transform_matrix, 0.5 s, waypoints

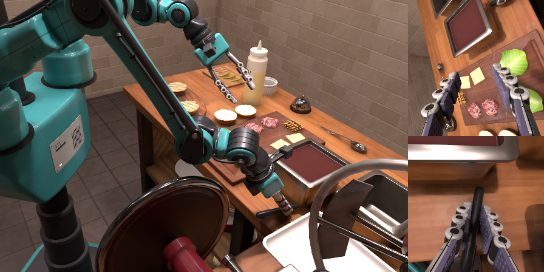R 748 -93 34, 48 28 -83, 51 -86 0, 14. L 593 105 245, 67 -9 -73, -67 -50 -55, 50. Camera 641 -781 679, -13 82 -56, 98 19 5
right matrix: 0.715 0.511 0.477 0.748 0.427 -0.860 0.281 -0.093 0.554 0.003 -0.833 0.034; gripper: 0.014
left matrix: 0.313 -0.671 0.672 0.593 -0.864 -0.495 -0.092 0.105 0.395 -0.552 -0.735 0.245; gripper: 0.050

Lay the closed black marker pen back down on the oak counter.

right matrix: 0.716 0.511 0.476 0.752 0.426 -0.860 0.281 -0.090 0.553 0.002 -0.833 0.024; gripper: 0.000
left matrix: 0.334 -0.667 0.666 0.590 -0.842 -0.529 -0.108 0.110 0.425 -0.524 -0.738 0.249; gripper: 0.049
